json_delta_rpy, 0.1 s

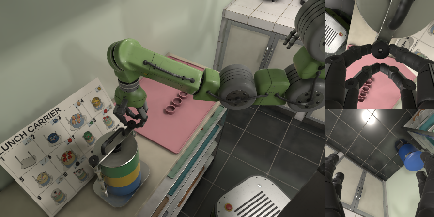R 409 -397 201, 0 0 -100, 42 91 0, 126, tips 18 -74 147, 18 74 147, -18 74 147, -18 -74 147. L 362 556 243, 0 0 -100, 73 68 0, 21, tips 19 19 145, 18 -18 145, -18 -4 146, -18 6 146. Base. Camera -148 760 859, 59 -37 -72, -53 -85 0

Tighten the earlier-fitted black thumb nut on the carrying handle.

{"left": {"rotation": {"roll": 0.1, "pitch": 0.0, "yaw": -0.5}, "grip": 0.05}}
